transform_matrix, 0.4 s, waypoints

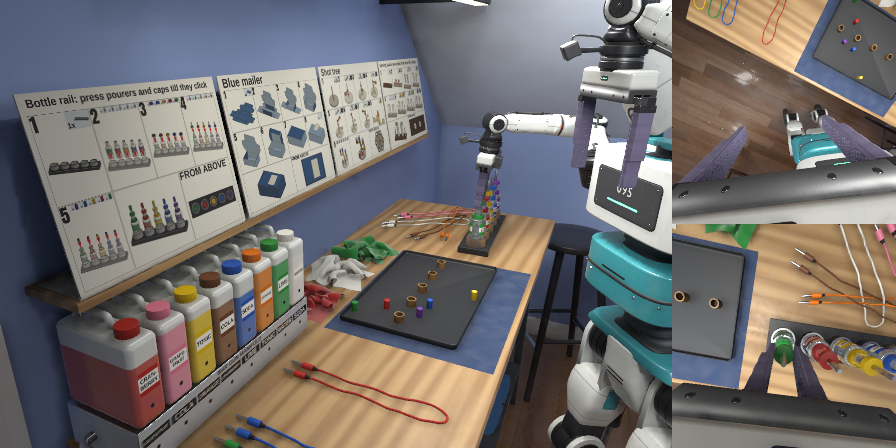R 232 -553 1051, 8 -5 -100, -53 -85 0, 30. L 331 173 1337, 0 0 -100, 0 -100 0, 128. Base. Camera 886 967 1548, -11 -93 -34, -99 12 0
right matrix: 0.846 -0.527 0.076 0.232 -0.525 -0.850 -0.047 -0.553 0.089 0.000 -0.996 1.051; gripper: 0.030
left matrix: 1.000 0.001 0.000 0.331 0.001 -1.000 -0.001 0.173 0.000 0.001 -1.000 1.337; gripper: 0.128
base: 0.000 0.000 0.000

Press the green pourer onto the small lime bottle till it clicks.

right matrix: 0.846 -0.527 0.076 0.232 -0.525 -0.850 -0.047 -0.552 0.090 0.000 -0.996 1.033; gripper: 0.021
